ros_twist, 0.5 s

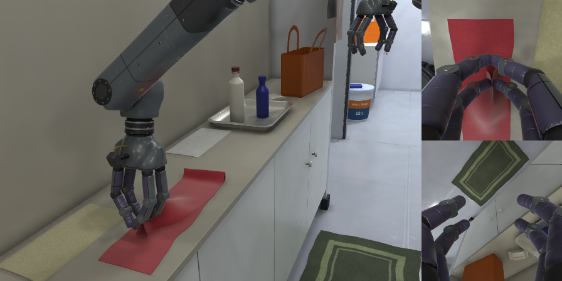R 644 -39 1124, 0 0 -100, 0 100 0, 79, tips 22 -49 176, 22 49 176, -22 49 176, -22 -49 176. L 261 850 899, -16 16 -97, 69 72 1, 0, tips 22 5 177, 22 -8 178, -22 -8 176, -22 11 176. Camera -434 884 1320, 89 -26 -36, -31 -95 -7

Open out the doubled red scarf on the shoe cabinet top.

right_twist: {linear: {x: 0.000, y: 0.000, z: 0.000}, angular: {x: 0.00, y: 0.00, z: 0.00}}
right_gripper: {position: 0.080}
right_thumb: {thumb_x: 0.000, thumb_y: 0.000, thumb_z: 0.000}
right_index: {index_x: 0.000, index_y: 0.000, index_z: 0.000}
right_middle: {middle_x: 0.000, middle_y: 0.000, middle_z: 0.000}
right_ring: {ring_x: 0.000, ring_y: 0.000, ring_z: 0.000}
left_twist: {linear: {x: 0.015, y: -0.014, z: 0.051}, angular: {x: 0.00, y: 0.00, z: 0.00}}
left_gripper: {position: 0.000}
left_thumb: {thumb_x: 0.000, thumb_y: 0.000, thumb_z: 0.000}
left_index: {index_x: 0.000, index_y: 0.000, index_z: 0.000}
left_middle: {middle_x: 0.000, middle_y: 0.000, middle_z: 0.000}
left_ring: {ring_x: 0.000, ring_y: 0.000, ring_z: 0.000}
